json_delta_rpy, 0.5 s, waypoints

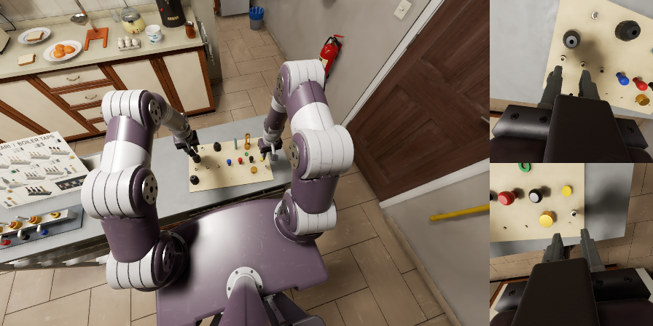R 392 -238 964, 0 0 -100, 0 -100 0, 29. L 504 100 984, 9 1 -100, 0 -100 -1, 29. Base. Camera 5 -18 1714, 45 -13 -89, -27 -96 0

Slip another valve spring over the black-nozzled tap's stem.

{"right": {"position": {"x": -1.4, "y": -4.8, "z": -85.8}, "rotation": {"roll": 0.0, "pitch": -0.1, "yaw": 0.0}}, "left": {"position": {"x": 90.5, "y": -38.2, "z": -103.5}, "rotation": {"roll": -0.4, "pitch": -4.8, "yaw": -0.3}}, "base": {"forward": 0.0, "left": -0.1, "turn_left": 0.0}}
